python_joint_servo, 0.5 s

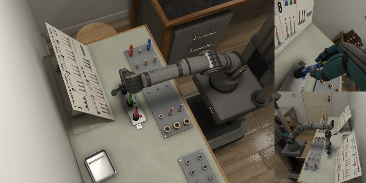R joints -11 41 -19 53 -25 91 94, 563 -93 964, 0 0 -100, -14 -99 0, 21, tips 13 22 105, 17 56 106, 4 56 105. Torso joints 432. Base. Camera 776 476 2148, -19 -39 -90, -92 38 3
arm.servo_j([-0.194, 0.717, -0.329, 0.917, -0.432, 1.589, 1.649])
arm.gripper.move(0.021)
arm.move_thumb(0.013, 0.022, 0.105)
arm.move_index(0.017, 0.056, 0.106)
arm.move_middle(0.004, 0.056, 0.105)
torso.move(0.432)
base.move(0.000, 0.000, 0.000)

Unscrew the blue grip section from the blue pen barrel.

arm.servo_j([-0.194, 0.716, -0.329, 0.917, -0.432, 1.588, 1.648])
arm.gripper.move(0.003)
arm.move_thumb(0.013, 0.033, 0.105)
arm.move_index(0.017, 0.046, 0.106)
arm.move_middle(0.004, 0.047, 0.106)
